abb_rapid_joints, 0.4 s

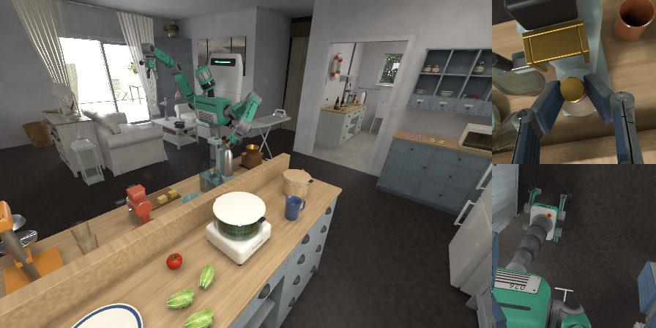R joints 158 8 35 54 -20 -110 24, 473 -203 673, 0 0 -100, 0 -100 0, 116. L joints 148 55 -8 65 -9 -88 56, 438 627 302, -1 -60 -80, -100 2 0, 23. Torso joints 481. Base. Camera 1357 1534 804, -70 -57 -44, -65 76 3
T_ROB_R: MoveAbsJ [157.6,8.1,34.8,54.0,-20.1,-110.0,23.6], vmax, fine, tool0;
T_ROB_R: g_MoveTo 116.0;
T_ROB_L: MoveAbsJ [147.9,55.1,-7.5,65.1,-9.5,-88.1,56.3], vmax, fine, tool0;
T_ROB_L: g_MoveTo 22.5;
Set_torso [480.6];
Set_base [0.0,0.0,0.0];

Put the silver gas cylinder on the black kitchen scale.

T_ROB_R: MoveAbsJ [157.9,8.3,34.8,54.5,-20.1,-109.9,23.6], vmax, fine, tool0;
T_ROB_L: MoveAbsJ [150.4,53.3,-8.2,57.9,-7.5,-96.3,58.4], vmax, fine, tool0;
T_ROB_L: g_MoveTo 0.0;
Set_base [0.0,-0.1,0.0];
